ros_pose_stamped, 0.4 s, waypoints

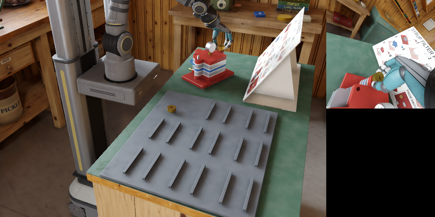R 458 175 123, -1 0 -100, 81 58 -1, 23, tips 13 22 104, 18 56 105, 4 58 105. Base. Camera 728 -1112 657, -32 77 -55, 92 38 -1
pose: {position: {x: 0.4579, y: 0.1748, z: 0.1235}, orientation: {x: -0.457, y: -0.890, z: 0.004, w: 0.002}}
gripper: {position: 0.0226}
thumb: {thumb_x: 0.0127, thumb_y: 0.0217, thumb_z: 0.1040}
index: {index_x: 0.0179, index_y: 0.0561, index_z: 0.1053}
middle: {middle_x: 0.0038, middle_y: 0.0576, middle_z: 0.1052}
base: {forward: 0.0000, left: 0.0000, turn_left: 0.000}

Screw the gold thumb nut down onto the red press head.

pose: {position: {x: 0.4585, y: 0.1753, z: 0.1241}, orientation: {x: -0.665, y: -0.747, z: 0.001, w: 0.002}}
gripper: {position: 0.0087}
thumb: {thumb_x: 0.0142, thumb_y: 0.0411, thumb_z: 0.0975}
index: {index_x: 0.0171, index_y: 0.0437, index_z: 0.1007}
middle: {middle_x: 0.0041, middle_y: 0.0502, middle_z: 0.1027}
